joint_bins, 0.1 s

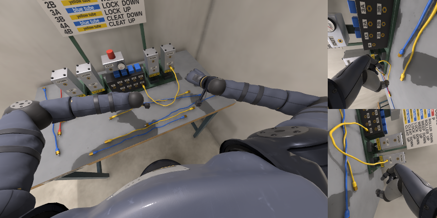R joints 24 74 -46 124 8 -42 28, 531 -329 126, 54 -36 -76, 75 62 23, 18, tips 15 24 124, 15 70 126, 6 44 74, -10 40 66, -21 39 60. L joints 75 18 -104 100 29 -115 66, 515 152 88, -3 76 -65, -100 -3 1, 18, tips 15 -24 125, 16 -70 126, 7 -43 74, -10 -40 66, -21 -39 60. Torso joints 754. Base. Camera 116 -21 601, 50 -16 -85, -30 -95 0

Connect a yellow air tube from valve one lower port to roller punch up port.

130 118 127 127 123 109 127 48 128 128 128 128 128 128 128 128 128 128 128 128 128 128 128 131 127 125 126 134 128 133 47 128 128 128 128 128 128 128 128 128 128 128 128 128 128 128 127 128 128 128
